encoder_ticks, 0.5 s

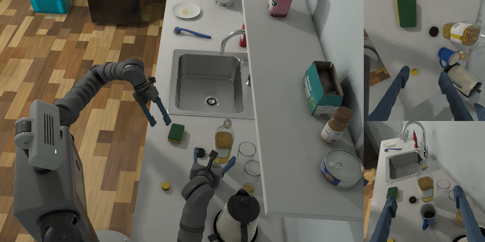R joints 68 38 -39 112 -127 81 -20, 596 -55 310, 51 72 -47, 84 -55 6, 124. L joints 65 59 -32 127 -122 115 75, 452 212 235, 31 -44 -84, 68 -52 52, 66. Camera 276 -660 1338, 19 60 -78, 96 -26 3
2817,2479,1607,3317,607,2970,1820,124,2783,2722,1686,3491,661,3359,2898,66

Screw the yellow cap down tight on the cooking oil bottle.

2737,2339,1521,3227,425,2871,1914,124,2883,2477,1400,3437,417,3544,3247,66
